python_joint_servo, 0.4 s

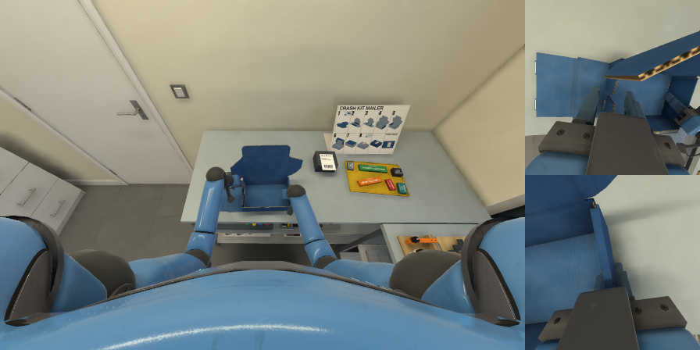R joints -11 2 82 -4 -60 12, 519 -144 23, 40 1 -91, 2 -100 0, 14. L joints -5 4 95 14 -80 8, 528 126 112, 30 -27 -92, 1 -96 28, 47. Torso joints 845. Base. Head 0 58. Camera 94 1 907, 53 0 -85, 0 -100 0
right.servo_j([-0.194, 0.027, 1.434, -0.077, -1.054, 0.201])
right.gripper.move(0.014)
left.servo_j([-0.082, 0.078, 1.654, 0.246, -1.401, 0.133])
left.gripper.move(0.047)
torso.move(0.845)
base.move(0.000, 0.000, 0.000)
head.move(0.000, 1.013)

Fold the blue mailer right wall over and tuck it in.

right.servo_j([-0.190, 0.035, 1.386, -0.077, -1.006, 0.200])
right.gripper.move(0.013)
left.servo_j([0.046, 0.099, 1.624, 0.469, -1.476, 0.049])
left.gripper.move(0.052)
